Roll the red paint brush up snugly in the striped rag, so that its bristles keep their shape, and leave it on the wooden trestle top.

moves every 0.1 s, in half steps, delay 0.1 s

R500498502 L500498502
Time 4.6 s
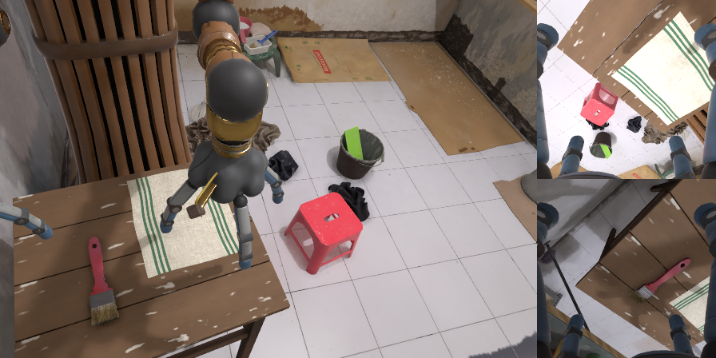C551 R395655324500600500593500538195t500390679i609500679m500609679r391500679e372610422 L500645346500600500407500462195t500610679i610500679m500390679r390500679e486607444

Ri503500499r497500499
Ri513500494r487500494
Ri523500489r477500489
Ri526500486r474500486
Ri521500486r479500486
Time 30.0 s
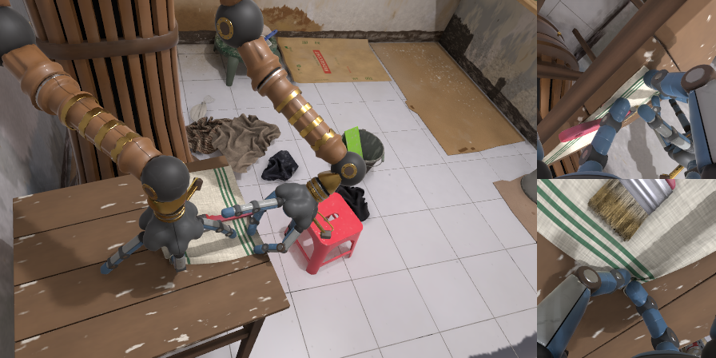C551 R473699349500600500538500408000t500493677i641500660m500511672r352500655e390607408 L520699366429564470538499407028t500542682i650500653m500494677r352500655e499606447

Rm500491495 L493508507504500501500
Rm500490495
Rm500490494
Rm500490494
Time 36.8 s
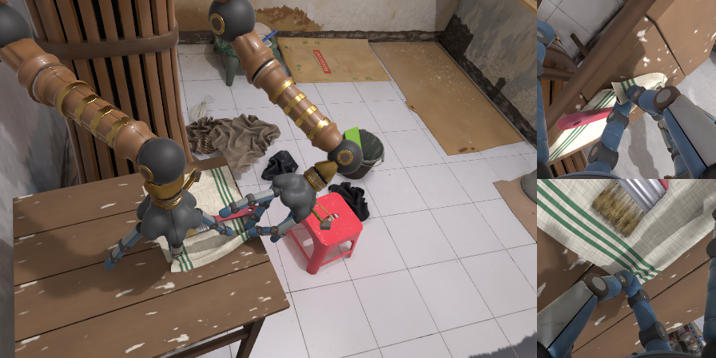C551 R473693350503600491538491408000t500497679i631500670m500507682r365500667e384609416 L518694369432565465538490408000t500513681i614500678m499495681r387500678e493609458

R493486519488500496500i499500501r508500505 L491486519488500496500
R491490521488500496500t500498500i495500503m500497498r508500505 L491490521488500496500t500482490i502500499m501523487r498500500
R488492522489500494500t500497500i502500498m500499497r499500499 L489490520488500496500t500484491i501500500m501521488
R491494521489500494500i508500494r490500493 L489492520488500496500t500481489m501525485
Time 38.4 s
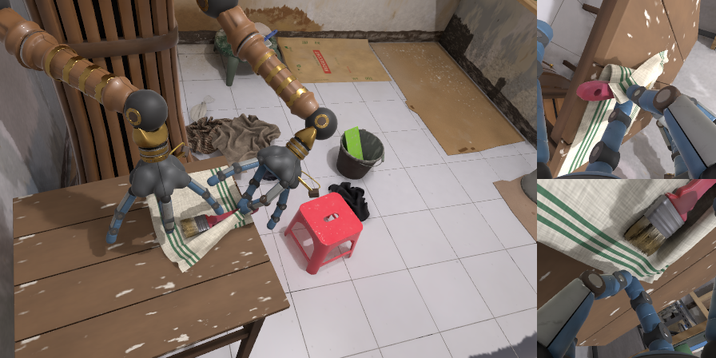C551 R468692364515591462535459416000t500496678i626500672m500508680r374500672e365610438 L512693383439559447535459415000t500514681i615500677m499496681r384500677e483610484

Ri501500500
Rt500513491m500475483
Rt500514491i499500500m500474482r501500500
Rt500515490m500473481r501500501
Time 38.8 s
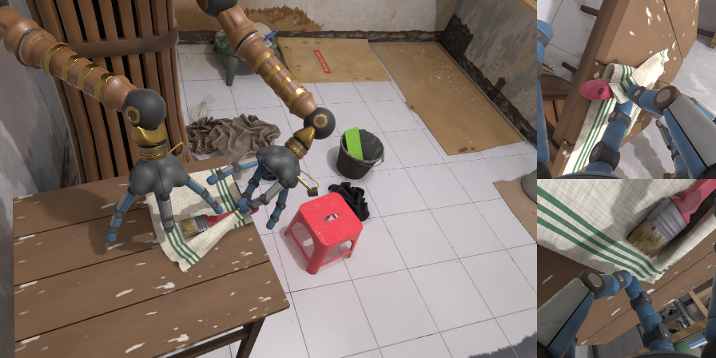C551 R467693365516591461534458416000t500496677i625500672m500508680r375500672e365610439 L512694384439558446535458416000t500514681i615500677m499496681r384500677e483610484

Rt500516490i498500501m500472480r502500501 L498498502
Ri498500501r502500501
Rt500515490m500473481r502500501
Rt500513492i499500500m500476484
Ri501500500r499500499
Ri502500499
Rt500512492i502500499m500478485r498500499
Rt500511493i502500499m500478486r498500499
Rt500512492m500477485r498500499
Rt500513492m500476484
Rt500512492
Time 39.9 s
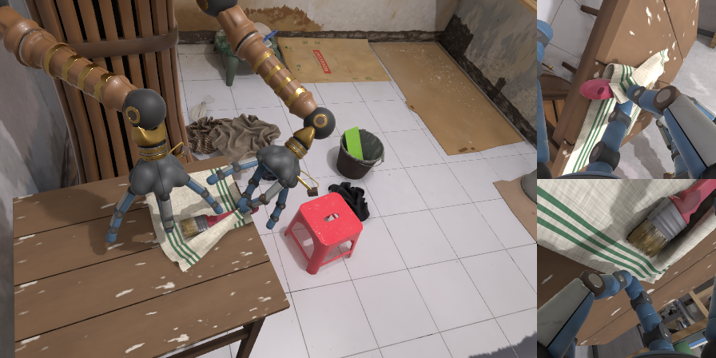C551 R467693365516591461534458416000t500496678i626500672m500508680r374500672e365610439 L512694384439558446535458416000t500514681i615500677m499496681r384500677e483610484

hold
Rt500513492
Rt500514491i499500500m500474483r501500500
Ri498500501r501500501
Rt500513492m500476484
Ri500500501
Ri501500500
Rt500512492m500478485r499500499
Rt500511493i501500499m500478486
Rt500512492m500478485
Rt500513492m500476484
hold
Ri499500500
Rt500512492m500477485
Rm500478485
Ri501500500m500477485
Rt500514491m500475483
Ri499500501m500474482r501500501
hold
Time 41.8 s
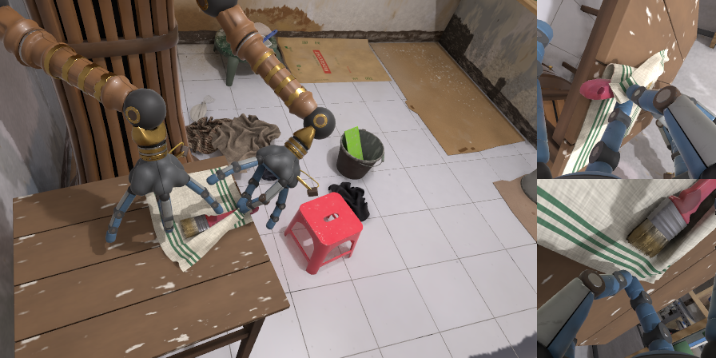C551 R467693365516591461534458416000t500496678i626500672m500507680r375500672e365610439 L512694384439558446535458416000t500514681i615500677m499496681r384500677e483610484

Ri498500501r502500501
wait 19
R497494491504504501500t500511493i501500499m500478485r498500499
R495488483508508499500t500495498i509500494m500496493r491500494
R493486479510508500500t500478501i516500489m500519499r485500490
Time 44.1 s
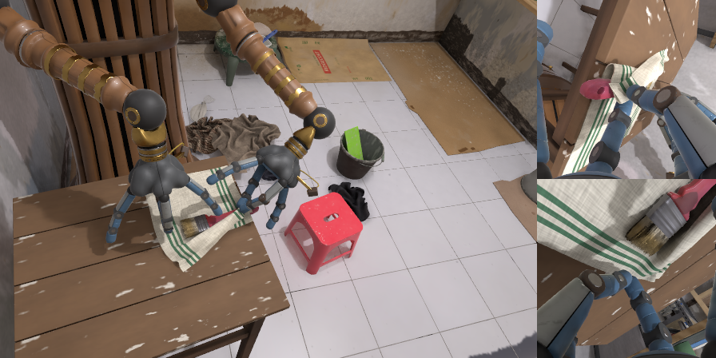C551 R467691363515592463532461414000t500495677i627500671m500507679r373500671e366610437 L512693384439558446535458416000t500514681i615500677m499496681r384500677e483610484

R493488479512508502500t500468503i519500486m500527501r485500489
R497490479512510502500t500477502i513500490m500527502r489500492
R501492484512512500500t500488500m500516501r493500495
R502494486510514500500r496500497
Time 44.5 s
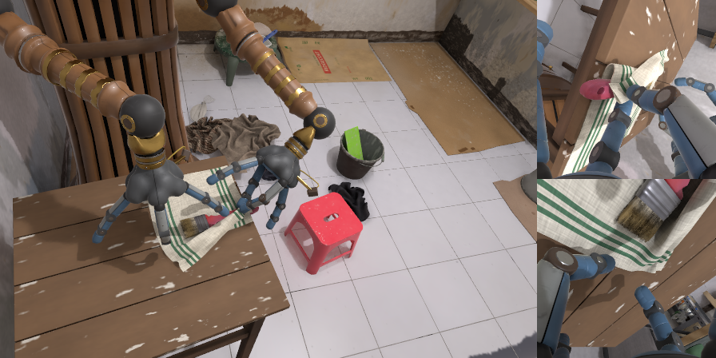C551 R466690359512595471525469408049t500465679i645500658m500534678r357500660e370610433 L512694384439558446535458416000t500514681i615500677m499496681r384500677e483610484

R504494487508518499500t500498500r497500498
R506496491508520499500
R508496489506520499500
R508498489508520499500
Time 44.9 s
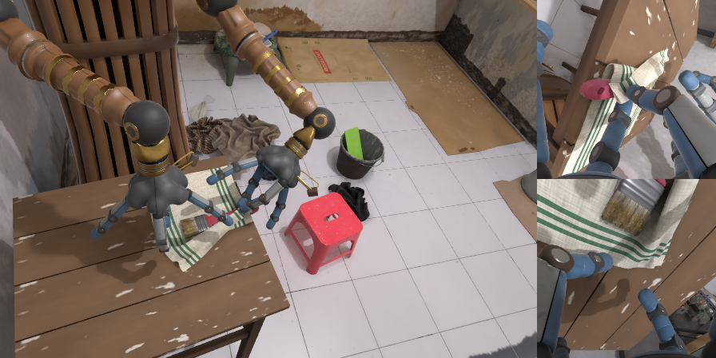C551 R468689356508596475511474404053t500464679i646500658m500536679r354500657e374610428 L512694384439558446535458416000t500514681i615500677m499496681r384500677e483610484

R508496489509522497500
R510496491509524497500
R512498490508524499500
R514498490510526500500
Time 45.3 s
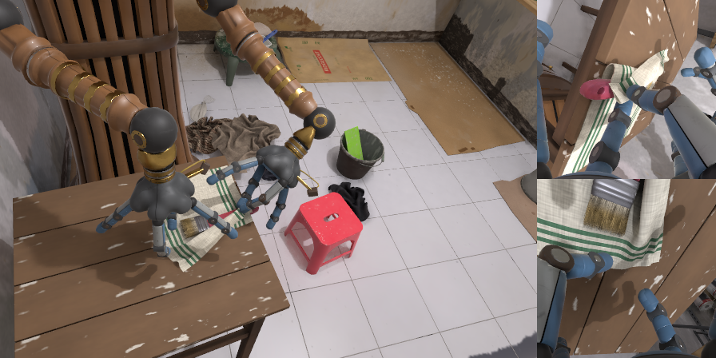C551 R471689354505598480493480402053t500464679i646500658m500536679r354500657e379610423 L512694384439558446535458416000t500514681i615500677m499496681r384500677e483610484

R513498492511526498500
R513496494509524497500
R515496494509526497500
R517498495511526498500
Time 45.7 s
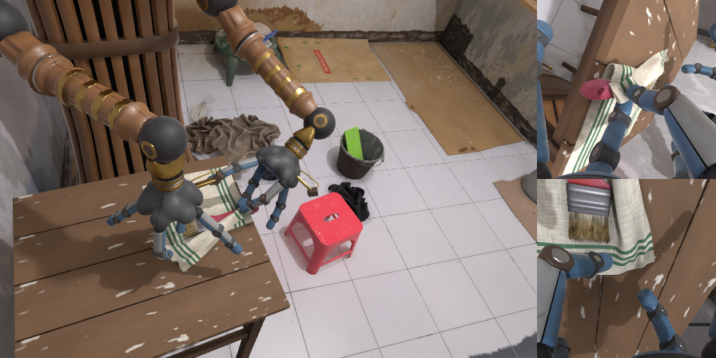C551 R474689352503599486473488405053t500464679i646500658m500536679r354500657e384609417 L512694384439558446535458416000t500514681i615500677m499496681r384500677e483610484

R517498495509524497500
R515498494509522497500
R515498496509522497500
R517500497508522499500
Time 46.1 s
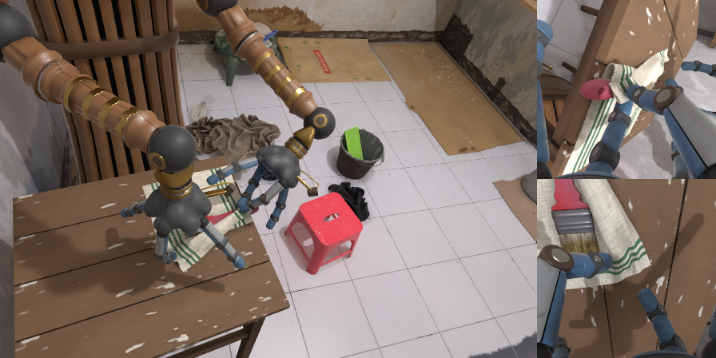C551 R478689351503600493455494411053t500464679i646500658m500536679r354500657e388608411 L512694384439558446535458416000t500514681i615500677m499496681r384500677e483610484

R517502497506520501500
R519506497506520501500
R519510497506518501500
R516510499504516501500
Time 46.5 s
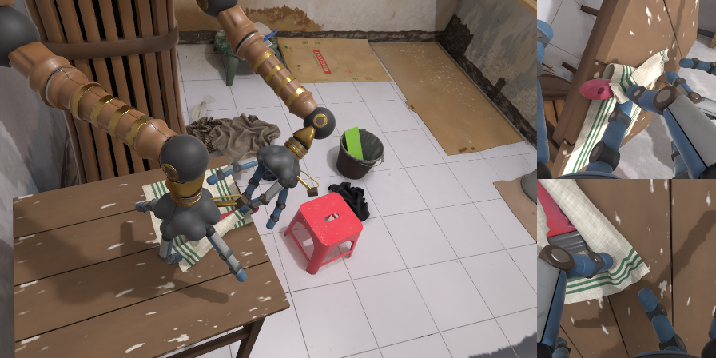C551 R483690350500600497442498419053t500464679i646500658m500536679r354500657e394606406 L512694384439558446535458416000t500514681i615500677m499496681r384500677e483610484

R512512502504516499500
R508514501504514499500
R502518500502510500500
R498528500
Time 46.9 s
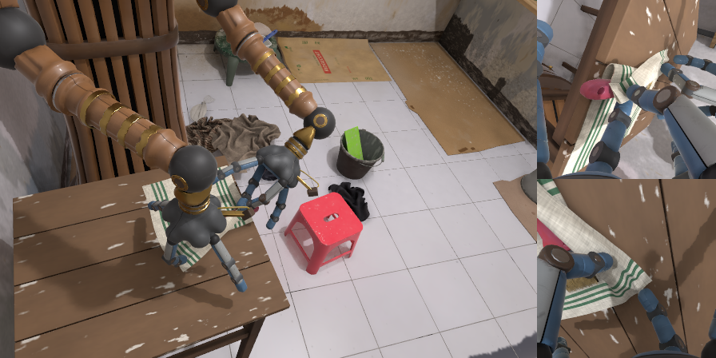C551 R485694350499600500434499425053t500464679i646500658m500536679r354500657e397605403 L512694384439558446535458416000t500514681i615500677m499496681r384500677e483610485

R496536499
R498524500500500498500
R498506502
hold
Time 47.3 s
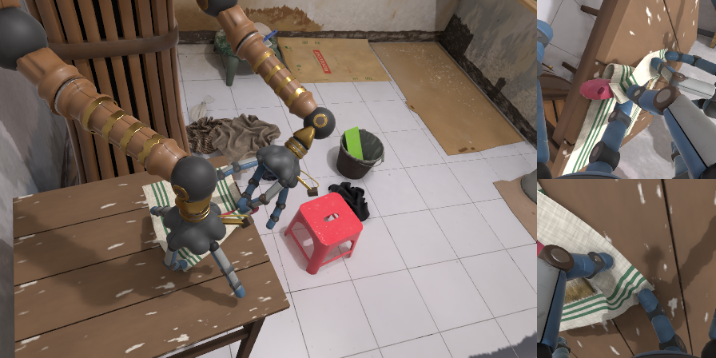C551 R485699350500600500433500426053t500464679i646500658m500536678r354500657e398604403 L512694384439558446535458416000t500514681i615500677m499496681r384500677e483610484

hold
hold
R501500506t500504500m500496500
R506502511
R508502513t500504500
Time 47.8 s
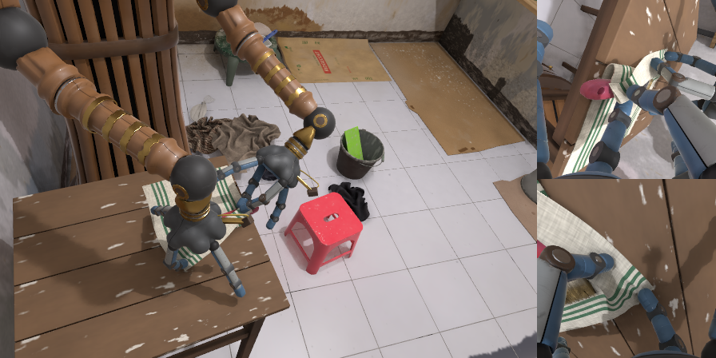C551 R486699351500600500433500426046t500468678i646500658m500533678r354500657e398604403 L512694384439558446535458416000t500514681i615500677m499496681r384500677e483610484

R508502513t500503501m500497501
R508500513t500503501m500497501
R506500513t500503501m500497501
R504502511t500504500m500496500
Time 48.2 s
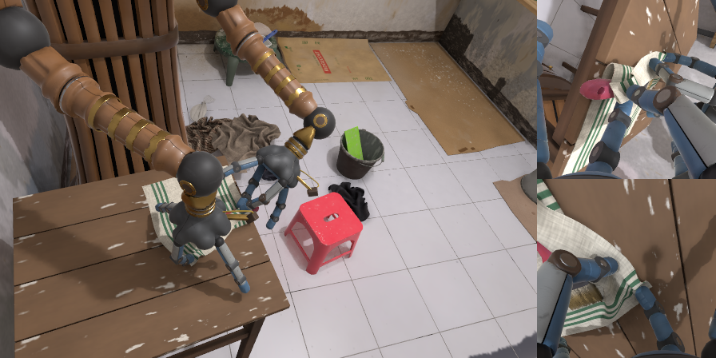C551 R488699353500600500433500426037t500473679i646500658m500530679r354500657e399604403 L512694384439558446535458416000t500514681i615500677m499496681r384500677e483610484

R505502509t500504500m500495500
R503502509t500504500m500496500
Rt500504501m500496501
Rt500503501m500496501
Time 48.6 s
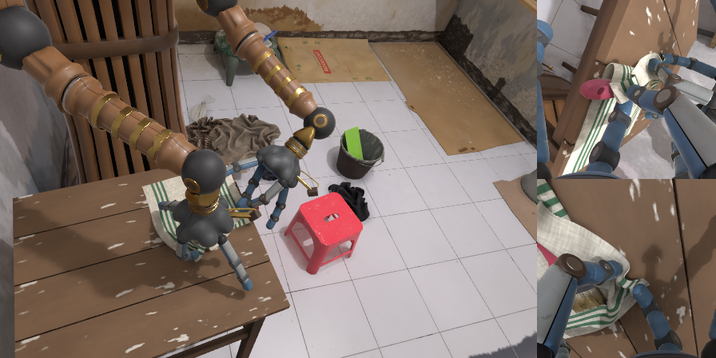C551 R489699354500600500433500426025t500479678i646500658m500524678r354500657e400604403 L512694384439558446535458416000t500514681i615500677m499496681r384500677e483610484

Rt500504500m500496500
R498502502t500505500m500495500
Rt500505500m500495500
Rt500504500
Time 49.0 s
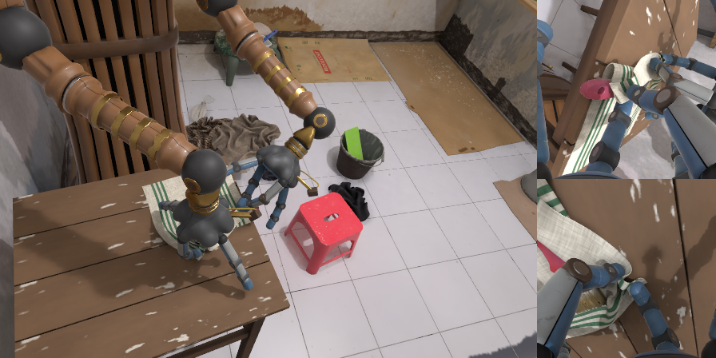C551 R489699354500600500433500426013t500485679i646500658m500518679r354500657e400604403 L512694384439558446535458416000t500514681i615500677m499496681r384500677e483610484

Rt500504500m500496500
Rt500504500m500496500
Rt500504500m500496500
Rt500504500m500496500
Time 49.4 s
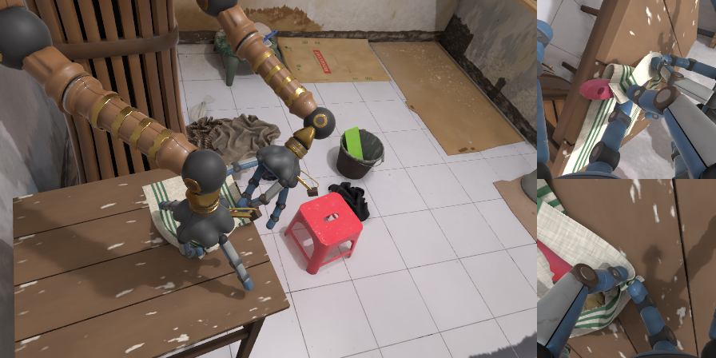C551 R489699355500600500433500426003t500490679i646500658m500513678r354500657e400604403 L512694384439558446535458416000t500514681i615500677m499496681r384500677e483610484

Rt500504500m500496500
Rt500505500m500496500
Rt500501499m500498499
Rt500511494i497500502m500485492r502500502
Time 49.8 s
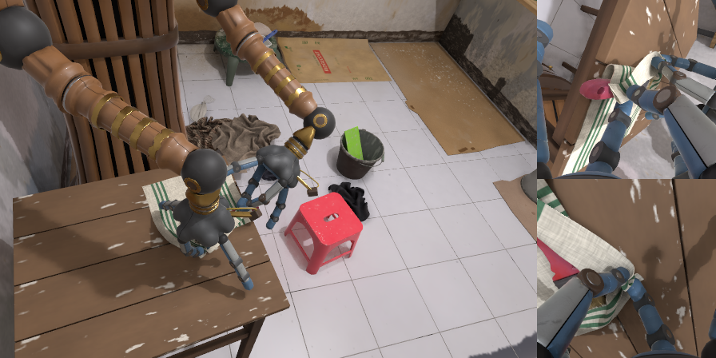C551 R490699355500600500433500426001t500492680i646500658m500512680r354500657e400604403 L512694384439558446535458416000t500514681i615500677m499496681r384500677e483610484

Rt500520487i493500506m500473482r506500505
Rt500527482i492500506m500464473r509500507
Ri492500506r508500506
Ri492500506r508500506
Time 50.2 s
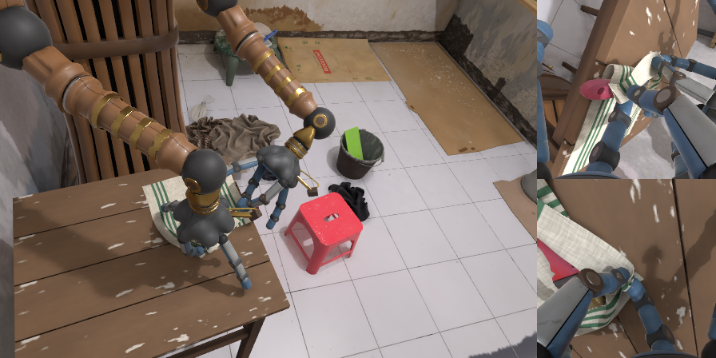C551 R490699355500600500433500426000t500493679i637500664m500511679r362500664e400604403 L512694384439558446535458416000t500514681i615500677m499496681r384500677e483610484

Ri492500505r508500506
Ri492500505r508500505
Ri492500505r508500505
Ri492500505r508500505
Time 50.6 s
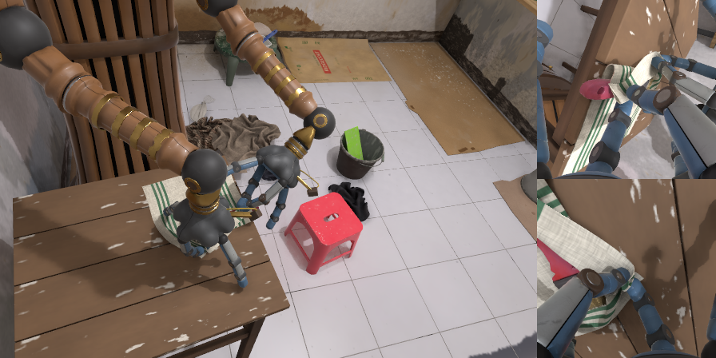C551 R490699355500600500433500426000t500493679i628500670m500511679r372500671e400604403 L512694384439558446535458416000t500514681i615500677m499496681r384500677e483610484

Ri492500504r509500505
Ri492500504
Ri493500504
Rr503500501
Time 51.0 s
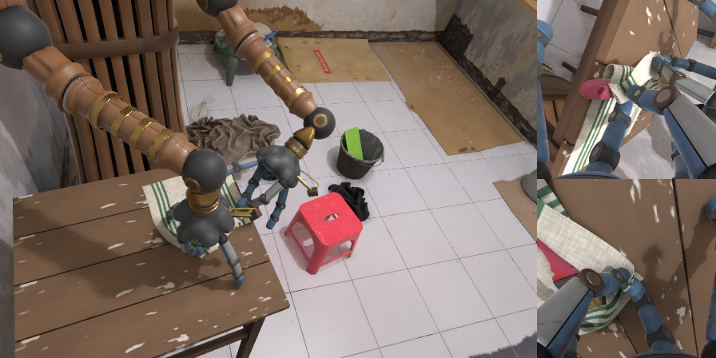C551 R490699355500600500433500426000t500493679i618500676m500511679r380500675e400604403 L512694384439558446535458416000t500514681i615500677m499496681r384500677e483610484

Rr503500501
Rr503500501
Rr502500501
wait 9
R495502503 L498498502498500498500
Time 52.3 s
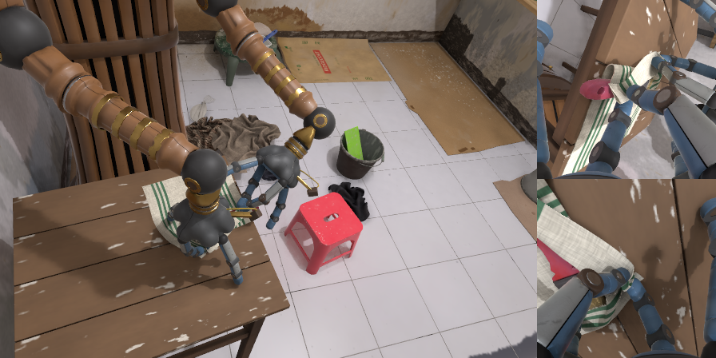C551 R490699355500600500433500426000t500493679i616500677m500511679r384500677e400604403 L512694384439558446535458416000t500514681i615500677m499496681r384500677e483610484

R493494503500502500500 L498500502496500497500
R493484503500506500500 L498500502494500497500e505498509
R495478503500508500500 L497498504492500497500
R497478506500508500500 L497498506490500496500
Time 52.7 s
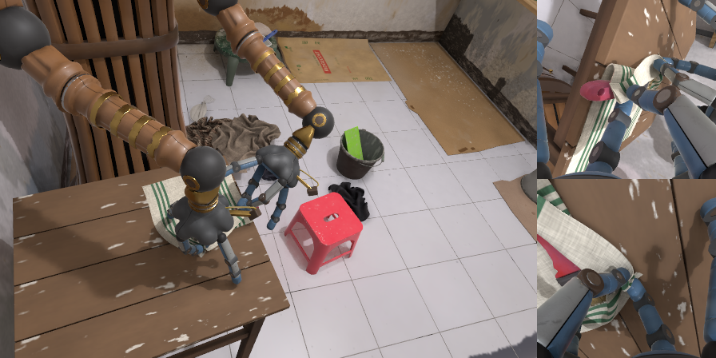C551 R489696355500600500430500428000t500493679i616500677m500511679r384500677e399604404 L512694384440557444533454417000t500514681i615500677m499496681r384500677e483609487

R497478506500508500500 L499500504488500496500
R495478505500510500500 L497500504489500494500
R495480505500510500500 L497500504487500494500
R493482507500510500500 L497500506487500496500
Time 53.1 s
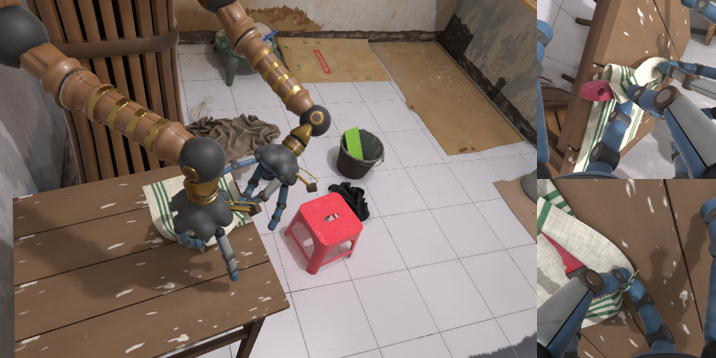C551 R488692356500600500425500433000t500493679i616500677m500511679r384500677e397605405 L512694385442554439531446422000t500514681i615500677m499496681r384500677e482609489

R493484507500512500500 L495500505487498496500t500482490m501523487
R492486509500514500500 L495500505485498493500t500483490m501521488
R492488511500514500500 L497500506485500493500
R490490511500512500500 L497500506485500493500t500482490m501523487
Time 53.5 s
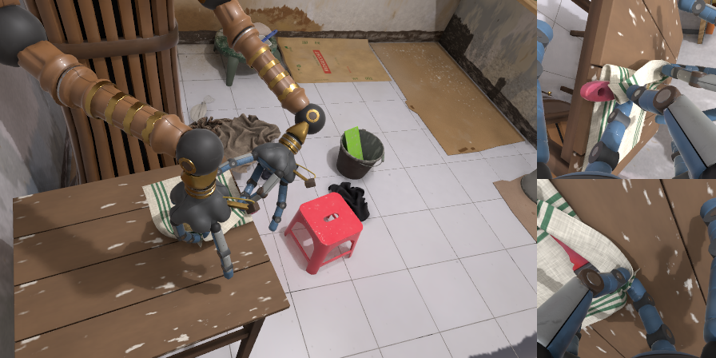C551 R487689358500600500419500441000t500493679i616500677m500511679r384500677e395606407 L512694386445550433529436429000t500513681i615500677m498496681r384500677e481609492

R490490511500512500500 L497500506485500493500t500483491m502521488
R490492513500512502500 L497500506487500494500t500482490m502523487
R490494514500510502500 L497500506487500496500
R488496514500510500500 L497500506488500496500t500483490m502521488
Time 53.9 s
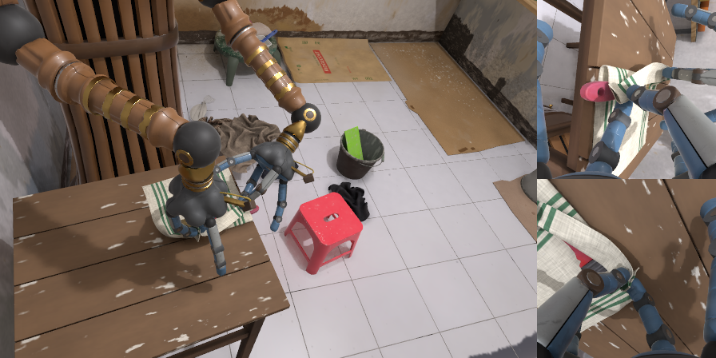C551 R485687360500600500414500449000t500493679i616500677m500511679r384500677e393606409 L512694386447545428526428436000t500513681i615500677m498496681r384500677e480608493

R488496514500510500500 L497500504490500496500
R490496514500508500500 L498500502490500496500
R490496514500506500500 L498498502490500496500
R492496513500506500500 L498498502492500497500
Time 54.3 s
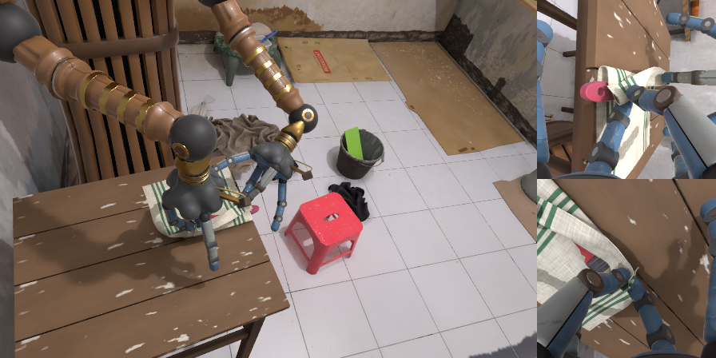C551 R483686363500600500411500454000t500493679i616500677m500511679r384500677e391607412 L512694387448541425524423441000t500513681i615500677m498496681r384500677e480608493

R494498509
hold
hold
hold
R497498506500502498500 L498498502
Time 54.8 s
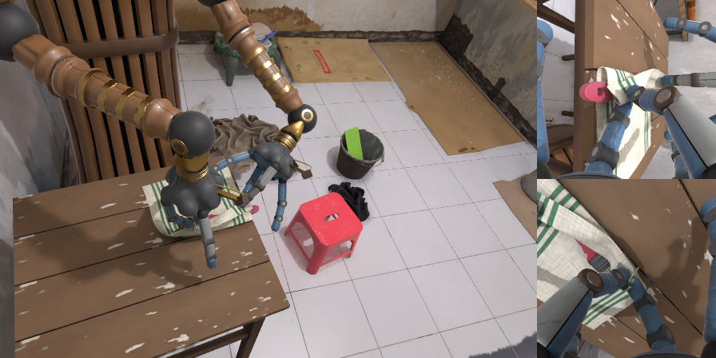C551 R483686364500600500410500456000t500493679i616500677m500511679r384500677e390608413 L512694387448540424523422443000t500513681i615500677m498496681r384500677e480608493

R494498511496502497500
R491502515494504497500
R491504515494504497500
R491504517494504497500
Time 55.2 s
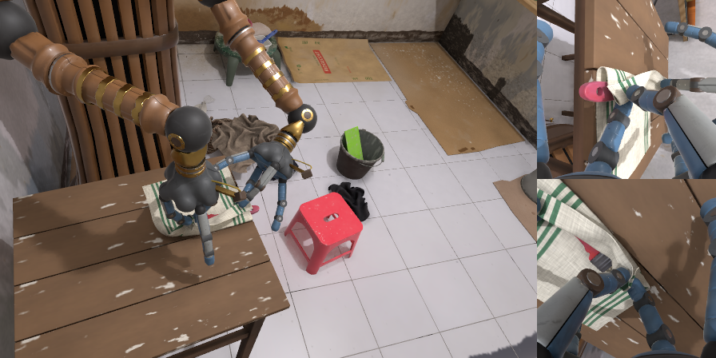C551 R481687367502600497409500458000t500493679i616500677m500511679r384500677e387608416 L511694387448540424523422443000t500513681i615500677m498496681r384500677e480608493

R491506519492504497500
R489510520492504497500
R488512522492504497500
R488512522492504497500
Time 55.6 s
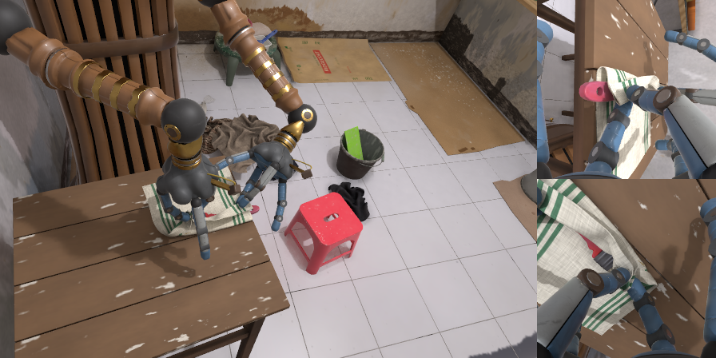C551 R480689371504600491408500461000t500493679i616500677m500511679r384500677e382609421 L511694387448540424523422442000t500513681i615500677m498496681r384500677e480608493

R488514522492502497500
R489516518
R491514515496500499500
R494512513498502500500
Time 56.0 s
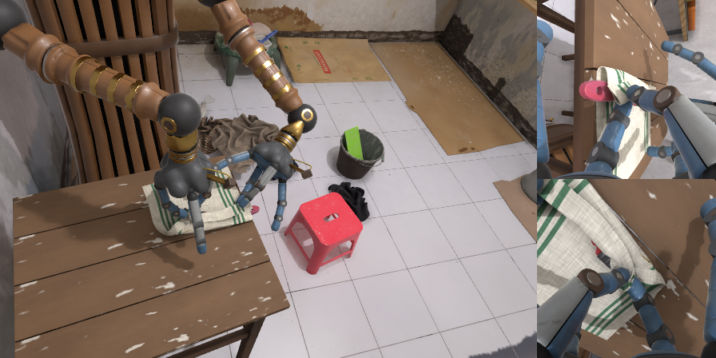C551 R478692375505599487408500462000t500493679i616500677m500511679r384500677e379610424 L511694387448540424523422442000t500513681i615500677m498496681r384500677e480608493

R494510511
R495504507
hold
hold
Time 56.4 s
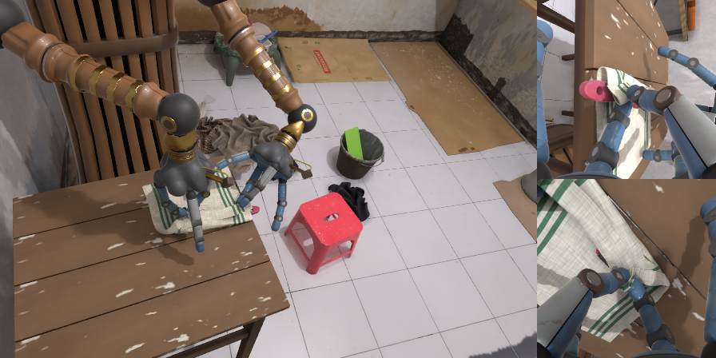C551 R477694376505599487407500462000t500493679i616500677m501511679r384500677e378610425 L511694387448540424523422442000t500513681i615500677m498496681r384500677e480608493

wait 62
Rt500525482m499465474 Li501500500m502521488
Rt500514488i507500496m499476482r493500497 Lt500489493i507500497m502514492r493500496
Rt500488499i517500491m500503495r483500491 Lt500499496i517500491m502497497r483500491
Rt500473500i528500482m500524500r479500488 Lt500508498i517500490m502492495r479500488
Rt500473502i522500484m499530502r478500485 Lt500509499i523500484m502481500r481500487
Rt500478501i511500491m500526504r485500488 Lt500509501i515500489m501481500r488500491
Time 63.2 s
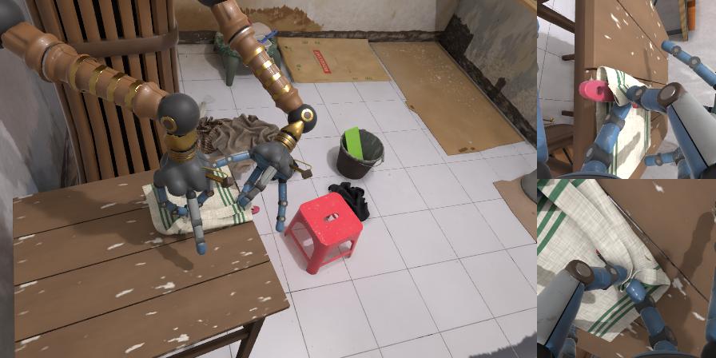C551 R477694376505599487407500463028t500474679i638500664m500522676r365500667e378610425 L511694387448540424523422442005t500517678i632500668m500492677r365500667e480608493

Rt500491500i504500496m500512501r494500495 Lt500503500i510500492m500489501r495500496
Ri503500497r495500496 Lr495500496
Ri503500497 Lt500499500i502500498r495500495
Lm500496502
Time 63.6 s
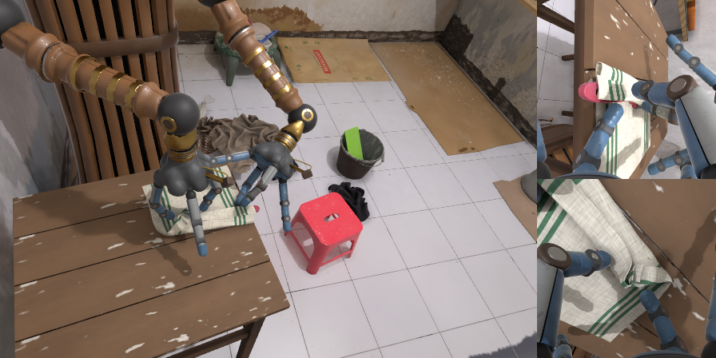C551 R477694376505599487407500463060t500460679i640500663m500540679r356500660e378610425 L512694387448540424523422442022t500522679i645500658m500481677r358500661e480608493

Ri503500497 Lr496500496
Ri503500497 L507496505506500501500i502500498m501495502r497500497
L516490511512500504500r497500497
R498494500i505500496 L522486512515500507500i503500497m501496502
